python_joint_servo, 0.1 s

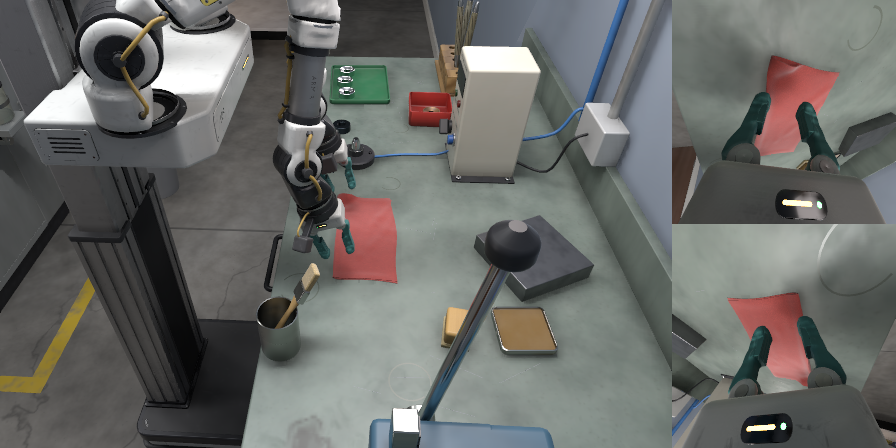R joints -18 57 -14 135 -19 -29 -62, 345 -176 63, 30 1 -95, -95 -3 -30, 30. L joints -29 55 8 124 49 -22 -105, 342 10 64, 30 1 -95, 95 3 30, 30. Torso joints 885. Camera 388 -832 704, -5 75 -67, 100 6 -1
right.servo_j([-0.321, 0.987, -0.252, 2.348, -0.327, -0.512, -1.077])
right.gripper.move(0.030)
left.servo_j([-0.498, 0.966, 0.138, 2.173, 0.848, -0.381, -1.830])
left.gripper.move(0.030)
torso.move(0.885)

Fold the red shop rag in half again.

right.servo_j([-0.319, 0.986, -0.251, 2.346, -0.330, -0.509, -1.076])
left.servo_j([-0.504, 0.966, 0.132, 2.170, 0.857, -0.372, -1.836])
